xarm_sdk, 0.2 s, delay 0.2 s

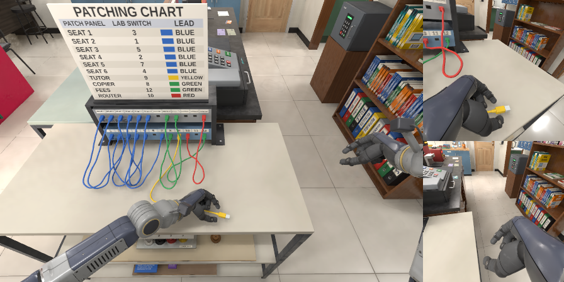R 459 -367 1061, 28 45 -85, 85 -53 0, 15, tips 15 26 124, 15 68 126, 6 43 74, -10 40 66, -21 39 60. L 389 -13 860, -16 -68 -72, -98 22 0, 15, tips 15 -25 124, 15 -68 126, 7 -43 74, -10 -40 66, -21 -39 59. Base. Head 0 47. Camera 113 0 1492, 68 0 -73, 0 -100 0
right.set_servo_cartesian([458.6, -366.7, 1060.9, 180.0, -32.0, 58.1])
right.set_gripper_position(135)
right.move_thumb(15.3, 25.6, 124.3)
right.move_index(15.3, 68.2, 125.6)
right.move_middle(6.4, 43.4, 74.0)
right.move_ring(-9.7, 40.0, 65.9)
right.move_little(-21.4, 38.9, 59.6)
left.set_servo_cartesian([389.3, -12.5, 859.6, 179.7, -44.3, -102.6])
left.set_gripper_position(134)
left.move_thumb(14.8, -25.5, 124.3)
left.move_index(15.2, -67.8, 125.7)
left.move_middle(6.5, -43.3, 74.2)
left.move_ring(-9.8, -40.1, 66.1)
left.move_little(-20.9, -39.0, 59.2)
base.move(0.0, 0.0, 0.0)
head.move(0.0, 47.0)

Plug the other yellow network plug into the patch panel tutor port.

right.set_servo_cartesian([457.7, -367.2, 1061.0, 180.0, -32.1, 58.1])
right.set_gripper_position(136)
right.move_thumb(15.1, 25.4, 124.3)
right.move_index(15.0, 67.8, 125.5)
right.move_middle(6.4, 43.5, 74.1)
right.move_ring(-9.7, 40.0, 65.8)
right.move_little(-21.0, 39.2, 58.9)
left.set_servo_cartesian([390.6, -12.9, 860.2, 179.8, -44.8, -105.6])
left.set_gripper_position(130)
left.move_thumb(14.8, -25.6, 124.3)
left.move_index(15.6, -68.3, 125.5)
left.move_ring(-9.8, -40.1, 66.2)
left.move_little(-20.6, -39.0, 59.2)
head.move(-0.2, 46.9)
